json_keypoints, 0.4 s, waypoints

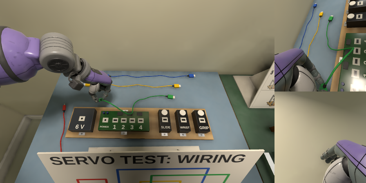R 504 -416 1408, 71 52 -48, 63 -15 76, 96, tips 15 -12 123, 21 106 124, 4 106 125, -13 107 122. L 361 139 921, -27 21 -94, -61 72 33, 6, tips 15 -32 124, 16 -60 126, 7 -45 63, -10 -43 56. Base. Head 0 59. Camera 137 0 1339, 52 0 -86, 0 -100 0
{"right": {"points": [419.3, -478.6, 1465.7, 467.4, -407.1, 1364.0, 540.5, -424.9, 1452.3], "thumb": [15.0, -12.1, 123.1], "index": [21.1, 105.7, 124.2], "middle": [4.0, 106.4, 125.3], "ring": [-12.5, 106.7, 121.6]}, "left": {"points": [393.9, 114.6, 1033.6, 353.4, 148.5, 925.1, 369.1, 130.2, 916.5], "thumb": [14.7, -31.9, 124.4], "index": [15.5, -59.8, 125.7], "middle": [6.8, -45.1, 62.8], "ring": [-9.9, -43.4, 56.2]}, "base": [0.0, 0.0, 0.000], "head": [0.001, 1.028]}

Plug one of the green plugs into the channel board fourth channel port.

{"right": {"points": [419.3, -478.6, 1465.6, 467.4, -407.1, 1363.9, 540.5, -424.8, 1452.2], "thumb": [14.9, -12.0, 123.1], "index": [21.1, 105.6, 124.3], "middle": [3.9, 106.3, 125.3], "ring": [-12.6, 106.7, 121.6]}, "left": {"points": [390.0, 65.3, 1032.8, 336.1, 85.8, 927.1, 344.4, 68.5, 921.4], "thumb": [15.8, -39.7, 122.4], "index": [16.5, -51.9, 123.7], "middle": [6.8, -45.1, 63.8], "ring": [-9.9, -42.4, 56.2]}, "base": [-0.1, 0.0, 0.000]}
